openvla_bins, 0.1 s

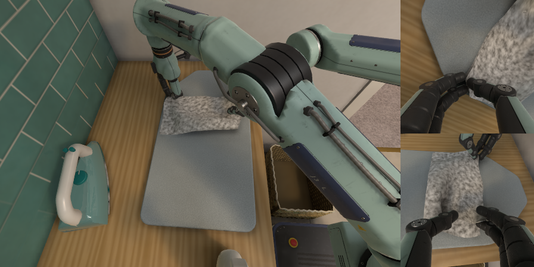R 113 -107 690, -49 32 81, 16 -88 45, 37, tips 0 -31 177, 15 28 178, -15 30 178. L -100 -147 738, 5 51 86, 51 73 -46, 0, tips 0 10 174, 15 -11 177, -15 -8 176. Camera 604, -5 -51 -86

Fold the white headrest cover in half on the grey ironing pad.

128 127 128 128 128 128 45 128 131 128 128 127 128 128 126 128 128 128 128 128 128 128 0 128 128 128 128 128 128 128 128 128
